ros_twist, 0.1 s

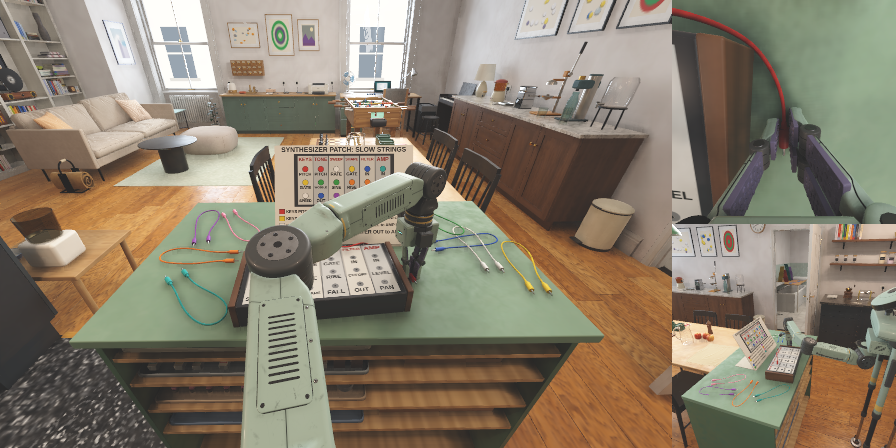R 791 -207 19, -4 -1 -100, 22 -97 0, 11. Base. Head -1 31. Camera 246 -2 490, 86 -2 -52, -2 -100 0

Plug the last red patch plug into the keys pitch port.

twist: {linear: {x: 0.000, y: 0.000, z: 0.060}, angular: {x: 0.00, y: 0.00, z: 0.00}}
gripper: {position: 0.000}
cmd_vel: {linear: {x: 0.000, y: 0.000}, angular: {z: 0.00}}
head: {pan: 0.00, tilt: 0.00}
